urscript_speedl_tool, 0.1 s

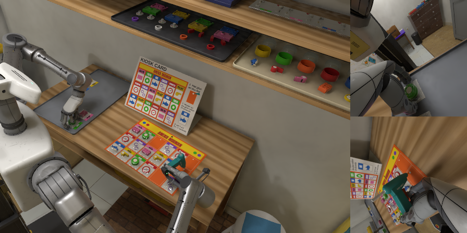R 66 977 725, -78 -2 63, 27 90 35, 29, tips 14 23 137, 29 74 138, 8 62 128, -14 63 126. L -452 1040 1043, 0 100 0, 42 0 91, 57, tips 13 -14 134, 25 -87 135, 7 -88 136, -11 -43 71. Base. Camera 1063, 6 68 74, 100 -9 0

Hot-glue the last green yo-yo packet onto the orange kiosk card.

speedl(in_tool([0.000, 0.000, 0.000, 0.00, 0.00, 0.00]), a=5) # right
rq_move(220) # right
set_thumb([-0.011, -0.045, 0.018]) # right
set_index([0.000, 0.000, 0.000]) # right
set_middle([0.000, 0.000, 0.000]) # right
set_ring([0.000, 0.000, 0.000]) # right
speedl(in_tool([0.000, 0.000, 0.000, 0.00, 0.00, 0.00]), a=5) # left
rq_move(114) # left
set_thumb([0.000, 0.000, 0.000]) # left
set_index([0.000, 0.000, 0.000]) # left
set_middle([0.000, 0.000, 0.000]) # left
set_ring([0.000, 0.000, 0.000]) # left
set_base([0.000, 0.000, 0.00])
